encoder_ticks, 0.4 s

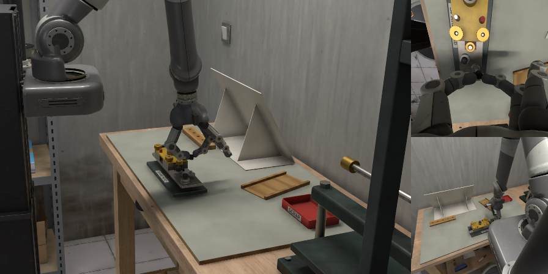R joints -2 35 1 138 3 2 -9, 427 21 118, 9 2 -100, 99 13 9, 9, tips 0 -18 158, 30 112 167, 0 14 159, -30 107 170. Torso joints 978. Base. Camera 55 -1498 707, 25 91 -32, 97 -25 3
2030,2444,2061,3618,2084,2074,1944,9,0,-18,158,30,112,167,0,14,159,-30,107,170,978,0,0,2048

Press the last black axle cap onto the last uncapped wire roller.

2059,2483,2066,3616,2083,2031,1942,0,0,-16,157,30,114,166,0,10,157,-30,107,170,978,0,0,2048
